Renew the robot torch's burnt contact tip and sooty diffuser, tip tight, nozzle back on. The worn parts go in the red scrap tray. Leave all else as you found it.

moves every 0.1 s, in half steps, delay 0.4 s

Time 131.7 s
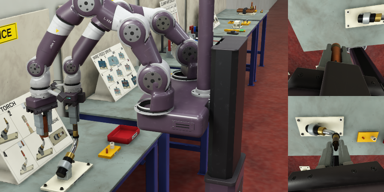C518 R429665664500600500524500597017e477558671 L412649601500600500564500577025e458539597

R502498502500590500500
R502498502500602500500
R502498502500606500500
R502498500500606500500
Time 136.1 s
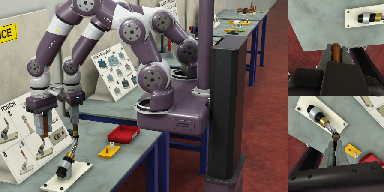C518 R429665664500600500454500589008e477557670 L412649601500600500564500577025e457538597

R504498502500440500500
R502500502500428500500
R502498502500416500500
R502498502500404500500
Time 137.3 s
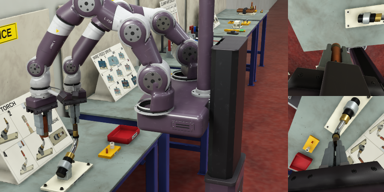C518 R429665664500600500414500449008e477558671 L413649601500600500564500577025e458539597

R502500502500400500500
R502500500500400500500
R502500500500398500500
R502500500500398500500
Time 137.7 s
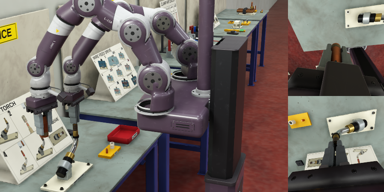C518 R429665664500600500464500407008e477558671 L413649601500600500564500577025e458539597

R502500500500400500500
R500500500500400500500
R502500500500398500500
R502500500500398500500e494496499
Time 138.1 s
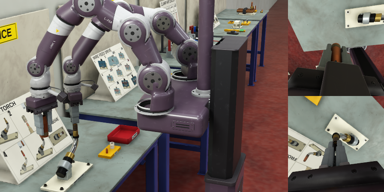C518 R429665664500600500548500412008e477558671 L413649602500600500564500577025e458539597

R502500500500400500500 Le498500500
R502500500500400500500
R502500500500398500500
R502500500500400500500
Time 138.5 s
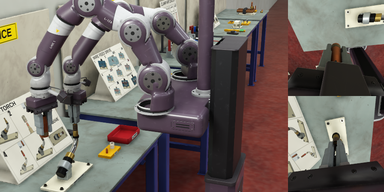C518 R429665664500600500596500471008e477558671 L413649602500600500564500577025e458539597

R502500500500410500500
R504502500500422500500
R504502500500434500500
R504502500500446500500
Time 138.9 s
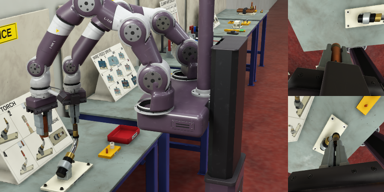C518 R429665664500600500593500537008e477558671 L413649602500600500564500577025e458539597

R504502500500460500500
R504500500500470500500
R504498500500472500500
R504496500500472500500
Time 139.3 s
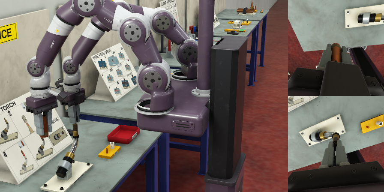C518 R429665664500600500555500583008e477558670 L413649602500600500564500577025e458539597

R504494500500476500500
R504492502500482500500
hold
hold
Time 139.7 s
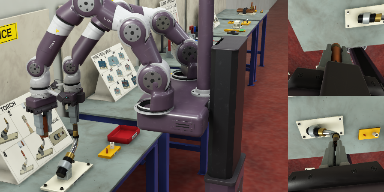C518 R429665664500600500528500596008e477558670 L412649602500600500564500577025e458539597

hold
R504496500500500500515
R504498500500502500509
R504500502500512502500
